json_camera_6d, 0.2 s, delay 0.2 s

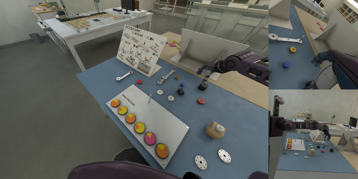R 413 -76 550, 0 64 77, 13 -76 63, 61, tips 12 2 104, 20 77 105, 5 76 105, -8 33 55, -18 33 50. Base. Camera 511, 0 -63 -78
{"arm": {"position": [0.413, -0.076, 0.550], "rotation": [-0.991, -0.104, 0.085, 0.134, -0.765, 0.630], "gripper": 0.061, "thumb": [0.012, 0.002, 0.104], "index": [0.020, 0.077, 0.105], "middle": [0.005, 0.076, 0.105], "ring": [-0.008, 0.033, 0.055], "little": [-0.018, 0.033, 0.050]}, "base": [0.000, 0.000, 0.000]}

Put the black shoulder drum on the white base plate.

{"arm": {"position": [0.492, -0.069, 0.587], "rotation": [-0.983, -0.144, 0.116, 0.185, -0.762, 0.621], "gripper": 0.062, "thumb": [0.012, 0.003, 0.104], "index": [0.020, 0.077, 0.105], "middle": [0.005, 0.076, 0.105], "ring": [-0.008, 0.033, 0.055], "little": [-0.018, 0.032, 0.050]}, "base": [0.000, 0.000, 0.000]}
